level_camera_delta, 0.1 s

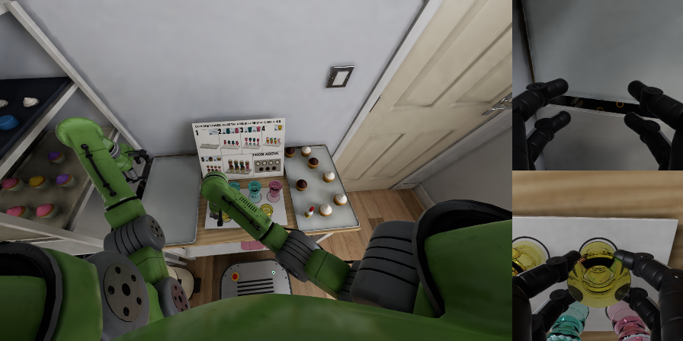R -133 723 251, -2 100 1, -100 -2 -9, 28, tips 19 -22 146, 18 22 146, -18 22 146, -18 -20 145. L -448 557 366, -2 98 21, 9 21 -97, 57, tips 18 36 147, 18 -36 147, -18 -36 147, -18 36 147. Base. Camera 786, 0 84 55, 100 0 0

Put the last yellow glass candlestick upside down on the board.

R500500500500500500503t500498500i500501500m500501500r500499500 L500500500500500500499i500499499m500500500r500501500 B500500500
